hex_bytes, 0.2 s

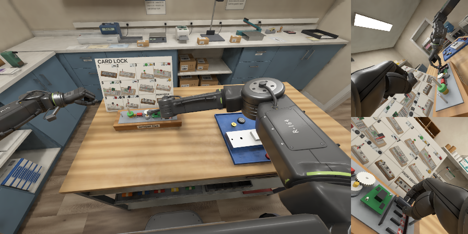R -52 465 477, -2 96 28, -8 -28 96, 10, tips 11 28 104, 19 51 105, 5 51 105, -8 35 47, -18 35 43. L -364 379 434, 59 73 34, -67 68 -30, 0, tips 29 -54 85, 17 -35 54, 4 -34 54, -8 -32 49, -19 -32 46. Base. Head -5 48. Camera 550, 0 75 67, 100 0 0

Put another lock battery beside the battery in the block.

800800800800800800FFF8178017FE8008008007FD7F17F67F480B803800800800800800800800800800FFF800800800800800800800800800800800800800800800800800800800800
